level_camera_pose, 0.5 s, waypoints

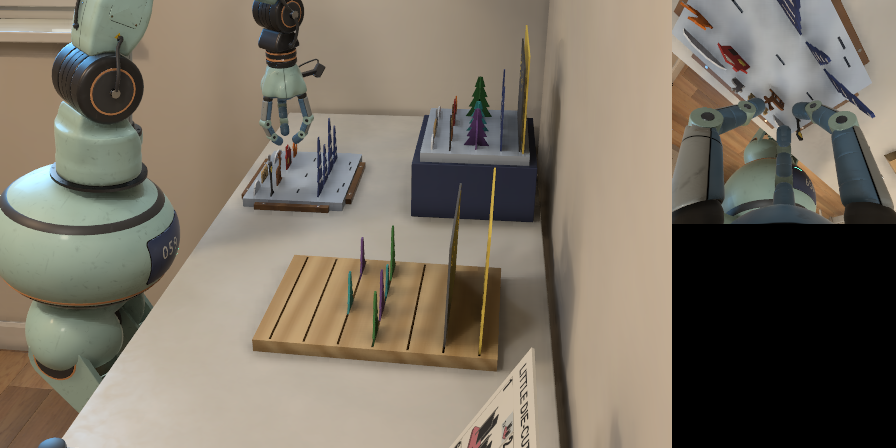R -114 591 1676, 1 100 5, 16 5 -99, 31, tips 0 -32 146, 17 9 147, -17 10 147. Base. Camera 712, -1 43 90, 100 3 0
R471648669501600505516505401031t500500500i500500500m500500500 B500500500

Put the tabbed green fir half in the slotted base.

R482644625499600502567502425031t500501500
